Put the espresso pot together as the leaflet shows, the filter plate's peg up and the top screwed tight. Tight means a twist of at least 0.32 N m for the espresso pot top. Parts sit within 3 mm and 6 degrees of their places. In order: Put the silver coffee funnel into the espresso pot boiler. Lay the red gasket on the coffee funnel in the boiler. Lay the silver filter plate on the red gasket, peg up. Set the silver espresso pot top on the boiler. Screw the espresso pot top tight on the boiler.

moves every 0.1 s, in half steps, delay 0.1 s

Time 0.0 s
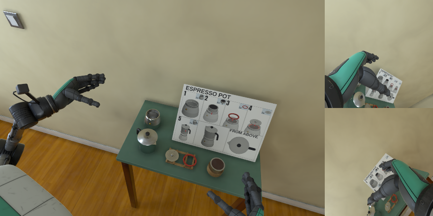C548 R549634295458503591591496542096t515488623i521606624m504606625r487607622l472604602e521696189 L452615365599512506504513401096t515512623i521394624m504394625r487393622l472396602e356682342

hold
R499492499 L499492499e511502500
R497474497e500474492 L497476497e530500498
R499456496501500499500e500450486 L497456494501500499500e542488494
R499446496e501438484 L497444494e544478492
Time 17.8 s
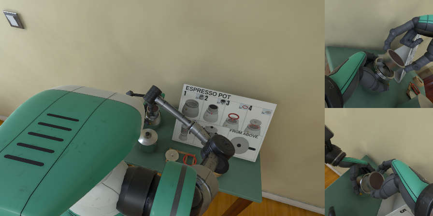C548 R495691416502600502510498599061t514507625i525583626m506583625r490541561l478540555e556660336 L496712416577526441439500421078t516500625i521410626m504405625r488403622l472407608e406695351

R500522500
R500520500
R500512500 Lt498475500r500505501
hold
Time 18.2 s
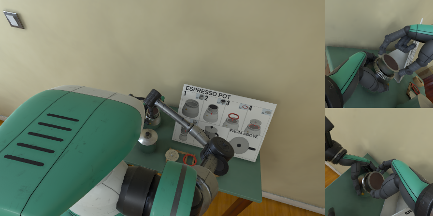C548 R495696416502600502510498599061t514507625i525583626m506583625r490541561l478540555e556662335 L496712416577526441439500421078t516500625i521410626m504405625r488403621l472407608e406695351

hold
hold
R497502497
R496504499
R496506499
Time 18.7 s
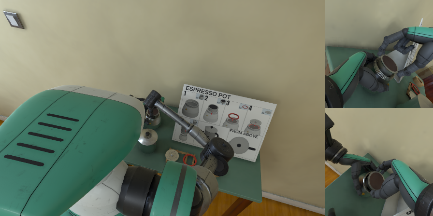C548 R494697416502600502510498599061t514507625i525583626m506583625r490541561l478540555e556662335 L496712416577526441439500421078t516501625i521410626m504405625r487403622l472407608e406695351

R499508499
R499508499t501503500i499498500m501499500
R500508500
hold
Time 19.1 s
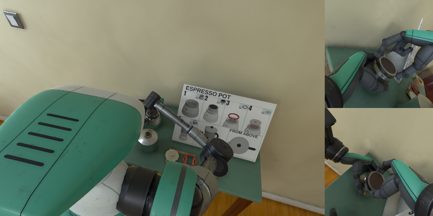C548 R494698416502600502510498599061t515507625i524583626m506583625r490541561l478540555e556663335 L496712416577526441439500421078t516501625i521410626m504405625r487403622l472407608e406695351

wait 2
Rt500503500
R500500500t500501500i500499500m500499500
Rt500499500i500501500m500501500
Rt500499500i500502500m500502500
Rt500498500i500502500m500503500
Rt500497500i500504500m500505500r500500501
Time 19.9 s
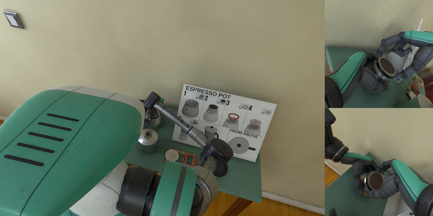C548 R494699416502600502510498599063t515506625i524584626m506584625r490541561l478540555e555663335 L496712416577526441439500421078t516501625i521410626m504405625r487403622l472407608e406695351

Rt500496500i500507500m500506500r500500502l500500502
Rm500505500r500499503l501499503
Rr500499503
Rl500499502
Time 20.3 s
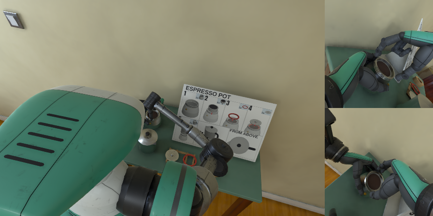C548 R494699416502600502510498599073t515502625i524591626m506591625r490541563l478540557e555663335 L496712416577526441439500421078t516501625i521410626m504405625r487403622l472407608e406695351

Rr500500502
Rl500500501
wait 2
R500486500
R503472497500498500500m500501500
R512470484503496500500
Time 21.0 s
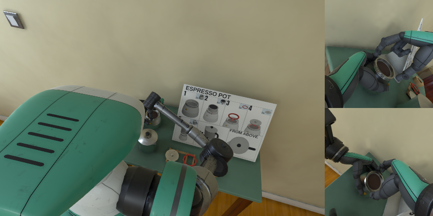C548 R494698416502600502510498599075t515502625i524592626m507592625r491540566l479539559e555663335 L496712416577526441439500421078t516501625i521410626m504405625r487403622l472407608e406695351

R525480468506492500500
R540492450514486500500e565498444
R550496437521482498500e581498419 Lt497475500m501508500r501504500l499501501
R554504430528478497500e583496399
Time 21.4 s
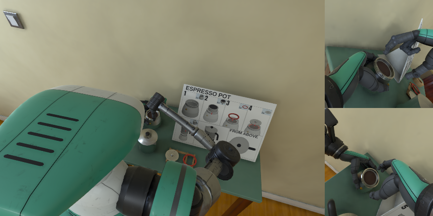C548 R498694411502600507504493600075t515502625i524592626m507592625r491540566l479539559e563662329 L496712416577526441439500421078t516501625i521410626m504405625r487403622l472407608e406695351

R552504431530474495500
R552508431525472494500 Lr501505501l500502501
R555510428521470493500
R559512424511466491500
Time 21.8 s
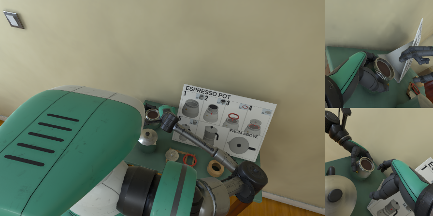C548 R509695398502596527487474596075t515502625i524592626m507592625r491540566l479539559e578660308 L496711416577526441439500421078t515501625i521410626m505405625r488403621l472407608e406695351

R564514420504462490500
R565514421496462490500
R562518424488464489500
R557516432480468492500
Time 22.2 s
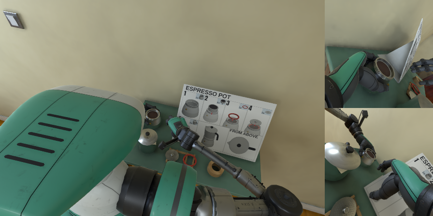C548 R521697382501595532463471588075t515502625i524592626m507592625r491540566l479539559e587648283 L496711416577526441439500421078t515501625i521410626m505405625r488403622l472407608e406695351

R553516440473470493500
R553516445469474498500
R550520445467476499500
R547524445469478501500
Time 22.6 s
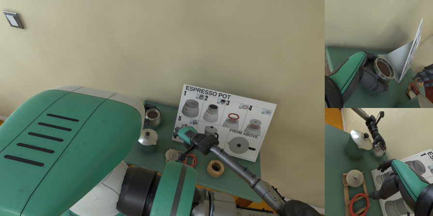C548 R531701369501598517444486582075t515502625i524592626m507592625r491540566l479539559e588637271 L496711416577526441439500421078t515501625i521410626m505405625r488403622l472407608e406695351

R542528451476480502500
R529530467486488500500 Lt498475500i500510501r500504500l501501500
R515530481492494500500
R506520494
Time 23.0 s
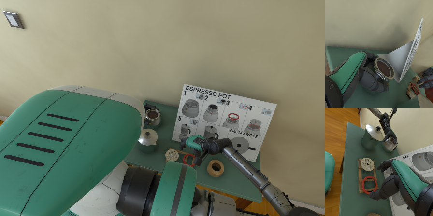C548 R539706359499600502434498575075t515502625i524592626m507592625r491540566l479539559e587634266 L496711416577526441439500421078t515501625i521410626m505405625r488403622l472407608e406695351

hold
hold
R499498499
hold
R500504500
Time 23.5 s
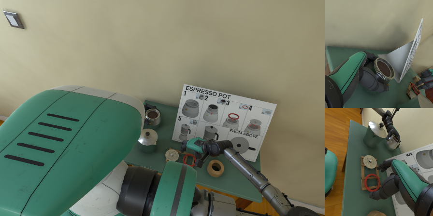C548 R540709358499600500433499575075t515502625i524592626m507592625r491540566l479539559e588635267 L496712416577526441439500421078t515501625i521410626m505405625r488403621l473408608e406695351

R500514503
R500524503
R501530501
R501530501
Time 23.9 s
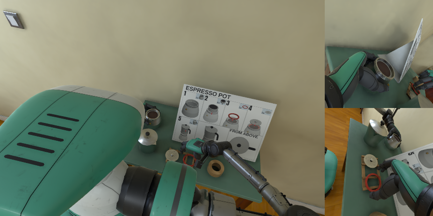C548 R540712358499600500433499575075t515502625i524592626m507592625r491540566l479539559e588636268 L496712416577526441439500421078t515501625i521410626m505405625r488403621l473408608e406695351

R500526500
R500516500
hold
hold
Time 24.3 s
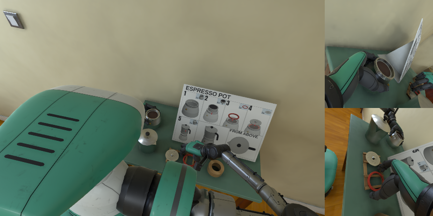C548 R540716358499600500433499575075t515502625i524592626m507592625r491540566l479539559e588637269 L496712416577526441439500421078t515501625i521410626m505405625r488403621l473408608e406695351

R499500499t500502500i500498500m500497500
Rt500507500i500492500m500491500
Rt500511500i500489500m500488500 Lt499475500i499509500m499507500r500505501
Rt500503500i500501500m500498500
Rt500504500i499500500m500499500r500500499l500500499
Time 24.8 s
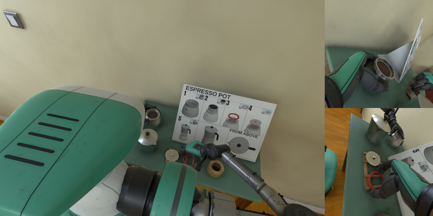C548 R540717358499600500433499575062t515508625i524584626m506584625r491540566l479539559e588637269 L496711416577526441439500421078t516501625i521410626m504405625r488403622l472408608e406695351

Rt500504500r500500497l500500497
Rt500505500i500497500m500497500
Ri500497500m500496500r500500497l501501497
Rt500505500r499500497l501501498
Rl500501498
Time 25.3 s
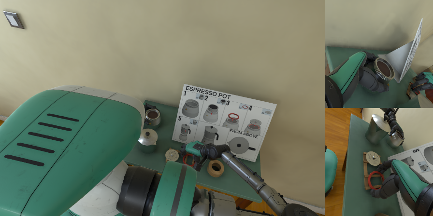C548 R540717358499600500433499575061t515509625i523585626m507585625r491540563l479539556e588637269 L496711416577526441439501421078t516501625i521410626m504405625r488403622l472408608e406695351

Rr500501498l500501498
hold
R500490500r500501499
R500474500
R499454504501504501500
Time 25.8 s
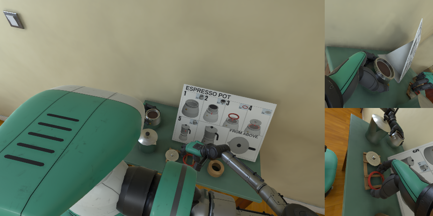C548 R540716358499600500433499575060t515509625i523584626m507585626r490541560l479541554e588637269 L496711416577526441439501421078t516501625i521410626m504405625r488403622l472408608e406695351

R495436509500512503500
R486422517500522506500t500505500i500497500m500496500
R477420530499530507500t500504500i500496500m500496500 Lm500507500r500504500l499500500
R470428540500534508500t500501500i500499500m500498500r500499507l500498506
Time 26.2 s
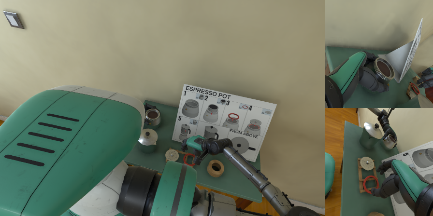C548 R539704360497600501439498579053t515514625i523582626m506581625r490541559l479541554e588634267 L496711416577526441439501421078t516501625i521410626m504405625r488403622l472408608e406695351

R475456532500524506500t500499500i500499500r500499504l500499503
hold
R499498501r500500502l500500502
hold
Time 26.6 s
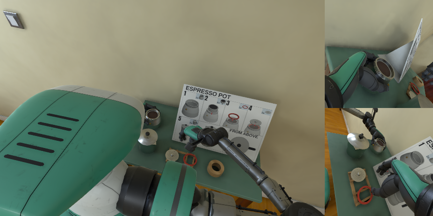C548 R535695365494600501453496588050t515514625i523580626m506579625r490540564l478540557e588635270 L496711416577526441439501421078t516501625i521410626m504405625r488403621l472408608e406695351

hold
R506506494500492500500t500496500i500503500m500504500 L500500500500500500500
R512512487500484497500t500497500i500502500m500503500
R517516483500474497500t500493500i500507500m500507500
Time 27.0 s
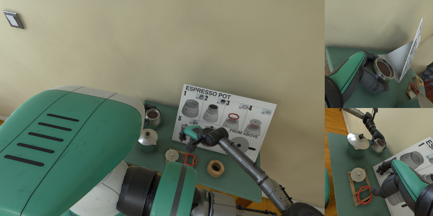C548 R535695365494600501451496587052t515513625i523580626m506580625r490540566l478539559e588635270 L496711416577526441439501421078t516501625i521410626m504405625r487403621l472407608e406695351

R517518480501468499500t500498500i500502500m500502500
R517520483501464499500t500494500i500507500m500507500
R514520486500464497500t500497500i500503500m500503500
R511522488500464497500t500493500i500506500m500507500
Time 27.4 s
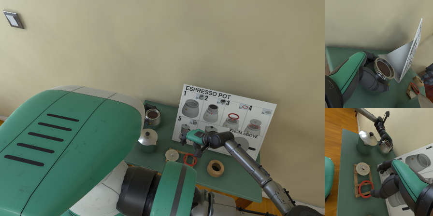C548 R538699361495600501435496576063t515508625i523586626m507586625r490540566l478539559e588634268 L496711416577526441439501421078t516501625i521410626m504405625r487403621l472407608e406695351

R510526490500464497500m500504500
R508530491501464496500
R504532493501466496500
R503530497500476497500
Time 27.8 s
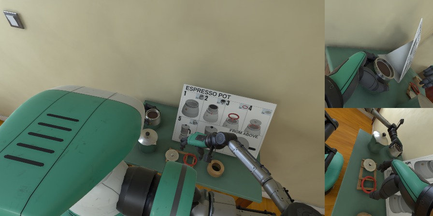C548 R541704359498600501418498557075t515502625i523592626m507592625r490540566l478539559e588636270 L496711416577526441439501421078t516501625i521410626m504405625r487403621l472407608e406695351

R501526499499486499500
R500514500
hold
hold
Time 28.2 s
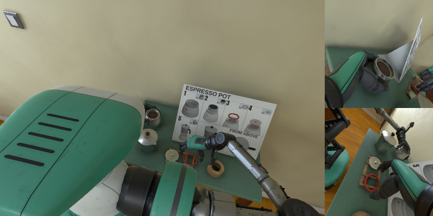C548 R541709359499600500412499547076t515501625i523592626m507592625r490540566l478539559e588639273 L496711416577526441439501421078t516501625i521410626m504405625r487403621l472407608e406695351

hold
Lt498475500r501505501l500501500
R500502500
R501510501
R501520501
R501528501 Lt497475500r500503500l500499500
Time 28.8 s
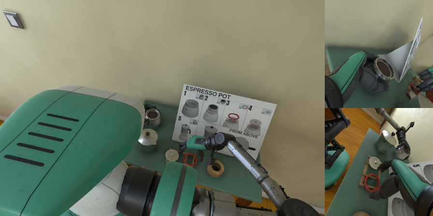C548 R541710359499600500412499547076t515501625i523592626m507592625r490540566l478539559e588639273 L496711416577526441439501421078t516501625i521410626m504405625r488404622l472408608e406695351

R500530500
R499528499
R499522499
R500512500
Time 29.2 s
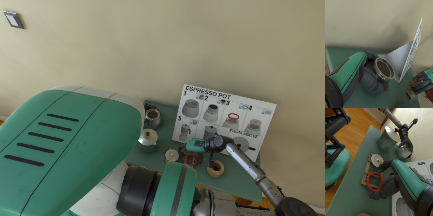C548 R541715359499600500412499547076t515501625i523592626m507592625r490540566l478539559e588641275 L496711416577526441439501421078t515501625i521410626m504405625r488403622l472407608e406695351

hold
hold
Rt500501500i500499500m500497500
Rt500507500i500493500m500492500
Rt500510500i500490500m500488500
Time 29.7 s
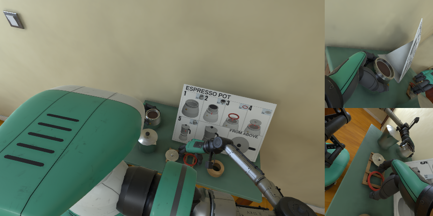C548 R541717359499600500412499547074t515502625i523591626m507590625r490540566l478539559e588642275 L496711416577526441439501421078t515501625i521410626m504405625r488403622l472407608e406695351

Rt500510500i500490500m500495500
Rt500499500i500497500
Rt500501500i500501500m500498500
Rt501505500i500499500m500496499r500500497l501500498
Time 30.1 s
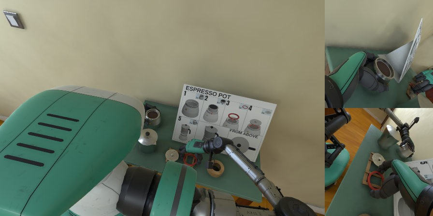C548 R541717359499600500412499547062t515506625i524583626m507584626r490540566l478539559e588642275 L496711416577526441439501421078t515501625i521410626m504405625r488403622l472407608e406695351

hold
Rr500500497l501500497
Rt500505500i500498500r500500497
Rr500500497l500500498
Rl500500498
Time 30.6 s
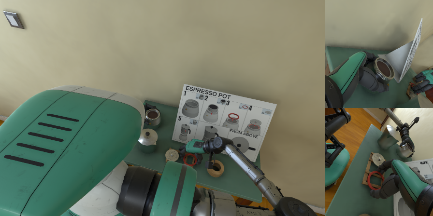C548 R541717359499600500412499547061t515507625i524584626m507583625r490540562l479539556e588642275 L496711416577526441439501421078t515501625i521410626m504405625r488403622l472407608e406695351

R500490500
R500474500t499505500r500501499l500501499
R499452504501506501500
R493432510500516503500
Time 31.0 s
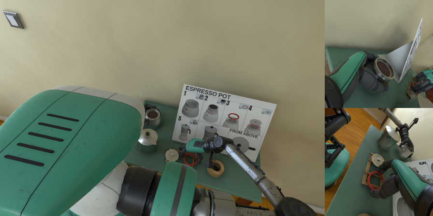C548 R541715359499600500412499547061t515507625i524583626m507583625r490540560l479540554e588641274 L496711416577526441439501421078t515501625i521410626m504405625r488403622l472407608e406695351

R485422519497526506500
R475420532497532509500
R467428543496536510500
R461440549496540510500
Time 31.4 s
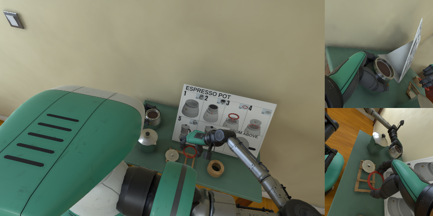C548 R538700363496600500420497560061t515507625i524583626m507583625r490541560l479541554e588638273 L496711416577526441439501421078t515501625i521410626m504405625r488403622l472407608e406695351

R459452552496540510500
R457460553499540510500
R459468552499540510500e498512545
R459474552497540509500e498514548
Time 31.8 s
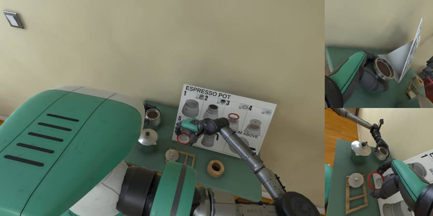C548 R530690373489599499439494579061t515507625i524583626m507583625r490541560l479541554e589641280 L496711416577526441439501421078t515501625i521410626m504405625r488403622l472407608e406695351

R459478552497540509500e494516555
R456484552497540509500e493522557
R457486553499540510500e487518562
R457490553497540511500e483524564
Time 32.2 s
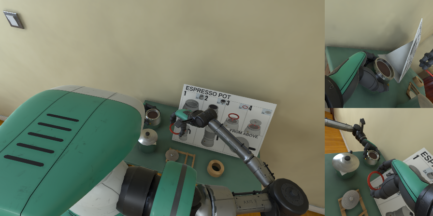C548 R522685383483598501464493593061t515507625i524583626m507583625r490541560l479541554e588644290 L496711416577526441439501421078t515501625i521410626m504405625r487403622l472407608e406695351

R456490555497540511500e479524568
R453494555497540509500
R452498556497540509500
R452502559497540509500t501505500m500497500r499501499l500500499
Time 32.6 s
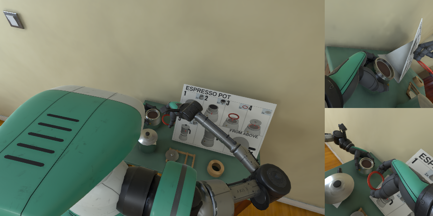C548 R513684394476597504490493599061t515507625i524583626m507583625r490541560l479541554e584648304 L496711416577526441439501421078t515501625i521410626m504405625r488403622l472407608e406695351

R449508562497540509500
R446514565497540509500
R446524562497536509500
R450536558499532507500
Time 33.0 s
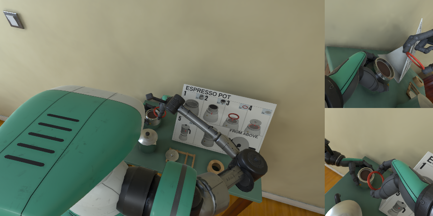C548 R503685407472596509518496598061t515507625i524583626m507583625r490542559l478541553e574654320 L496711416577526441439501421078t515501625i521410626m504405625r487403622l472407608e406695351

R463542545499524504500
R479540524500516503500e471514522
R495530509500508503500
R499514501
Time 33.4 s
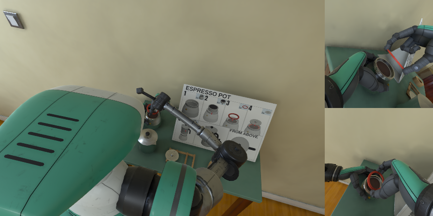C548 R495692416470595512535499594061t515507625i524583626m507583625r490542559l478541553e565659330 L496711416577526441439501421078t515501625i521410626m504405625r488403622l472407608e406695351

hold
hold
hold
R501508499
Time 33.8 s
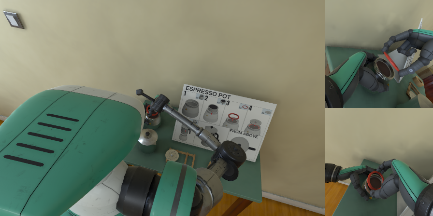C548 R495694416470594513536499593061t515507625i524583626m507583625r490542559l478541553e564659329 L496711416577526441439501421078t515501625i521410626m504405625r488403622l472407608e406695351

R501514496500500497500
R501518496
R501516499
hold
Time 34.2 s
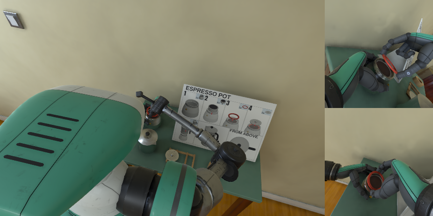C548 R495697416471595513536498593061t515507625i524583626m507583625r490542559l478541553e564660329 L496711416577526441439501421078t515501625i521410626m504405625r488403622l472407608e406695351

R500504500
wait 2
R500502500
R500504500
R500506500
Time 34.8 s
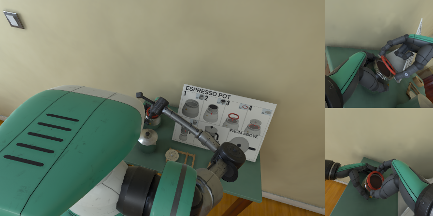C548 R495698416471595513536498593061t515507625i524583626m507583625r490542559l478541553e564661329 L496711416577526441439501421078t515501625i521410626m504405625r488403622l472407608e406695351

R500506500
R503504500
R506502497t499504500m500498500 Li500510501r500505501
Rt500501500i500499500m500499500
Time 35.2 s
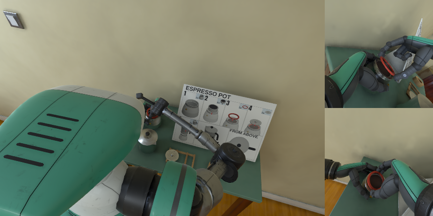C548 R495699416471595513536498593061t515507625i524583626m507583625r490542559l478541553e564661328 L496711416577526441439501421078t515501625i521410626m504405625r488403622l472407608e406695351

Rt500499500i500501500m500501500
Rt500498500i500501500m500501500
Rt500498500i500502500m500502500
Rt500497500i500503500m500503500
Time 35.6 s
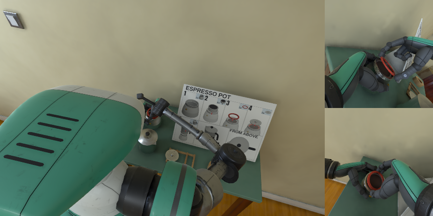C548 R495699415471595513536498593063t515506625i524585626m507584626r490542559l478541553e565661328 L496711416577526441439501421078t515501625i521410627m504405625r487403622l472407608e406695351

Rt500495500i500506500m500507500r500500501l500500501
Rt500497500r500499504l501498503
Rr500499505
Ri500502500r500499505l501499503
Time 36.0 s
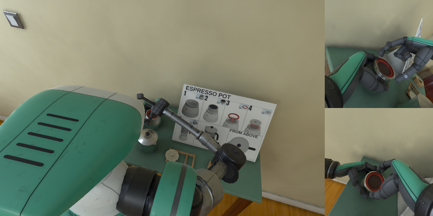C548 R495699415471595513536498593073t515502625i524590626m507591626r490541560l478540555e565661328 L496711416577526441439501421078t515501625i521410627m504405625r487403622l472407608e406695351

Rr500500502
Rr500500502l500500502
hold
Rl500500502
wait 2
R500484500
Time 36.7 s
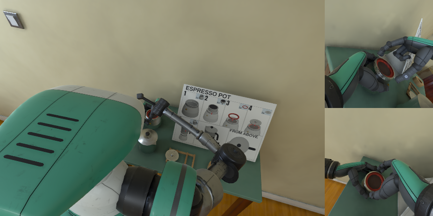C548 R496699415471595513536498593075t515502625i524592626m507592626r490540566l478539559e565661328 L496711416577526441439501421078t515501625i521410627m504405625r487403622l472407608e406695351

R501472499
R507470487500496500500
R512480473500490497500t500502500i500499500m500497500
R523490453498484493500t500504500i500497500m500496500
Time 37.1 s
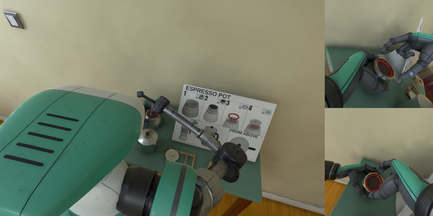C548 R496695414471595513535498594075t515502625i524592626m507592626r490540566l478539560e565660328 L496711416577526441439501421078t515501625i521410627m504405625r487403622l472407608e406695351

R530496437498476490500i500495500m500495500
R534504430500470489500t500504500i500497500m500495500e553478442 Lt498476500i500510500r501504500
R533506429500466486500t500504500i500495500m500495500
R530508432500464486500i500497500m500495500
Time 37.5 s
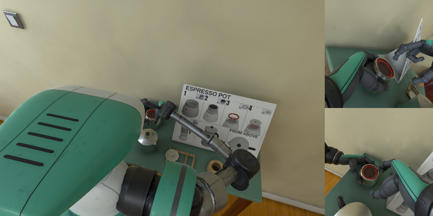C548 R501694403475596509521496598066t515506625i524588626m507586626r490540566l478539560e574657319 L496711416577526441439501421078t515501625i521410627m504405625r487403622l472407608e406695351

R528508436500464486500t500506500i500495500m500495500
R527512437500464486500t500509500i500491500m500495500
R527512437500464486500t500511500i500489500m500495500
R528514436497464486500t500509500i500495500m500494500
